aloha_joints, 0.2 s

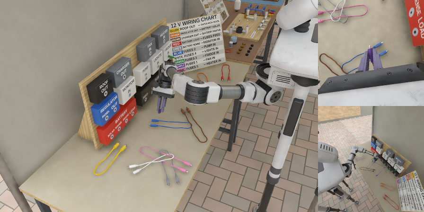R joints -51 104 100 104 97 101 37, 735 116 101, -2 50 -87, 100 4 0, 12. Torso joints 657. Base. Camera 145 1166 1051, 39 -69 -61, -88 -46 -4
[-0.895, 1.819, 1.752, 1.812, 1.686, 1.760, 0.651, 0.11, 0.657, 0.000, 0.000, 0.000]

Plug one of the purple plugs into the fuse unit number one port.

[-0.908, 1.823, 1.752, 1.816, 1.688, 1.756, 0.661, 0.00, 0.657, 0.000, 0.000, 0.000]
